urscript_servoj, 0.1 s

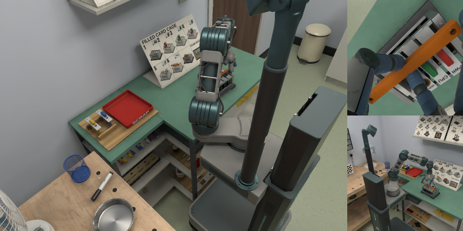R joints -39 103 23 91 0 65 -59, 370 -266 981, 0 0 -100, 100 -8 0, 10, tips 0 -14 156, 98 0 155, 0 15 157, -101 0 154. Torso joints 592. Base. Camera -245 646 1819, 52 -45 -72, -72 -69 -8
servoj([-0.6832, 1.7996, 0.4079, 1.5954, -0.0029, 1.1367, -1.0381])
rq_move(239)
set_thumb([0.000, -0.014, 0.156])
set_index([0.098, 0.000, 0.155])
set_middle([0.000, 0.015, 0.157])
set_ring([-0.101, 0.000, 0.154])
set_torso([0.592])
set_base([0.000, 0.000, 0.0000])

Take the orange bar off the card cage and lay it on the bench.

servoj([-0.6583, 1.7871, 0.4025, 1.5640, 0.0044, 1.1541, -1.0571])
rq_move(255)
set_thumb([0.000, 0.001, 0.148])
set_index([0.097, 0.000, 0.156])
set_middle([0.000, -0.008, 0.142])
set_ring([-0.098, 0.000, 0.156])
set_base([0.000, 0.000, 0.0001])
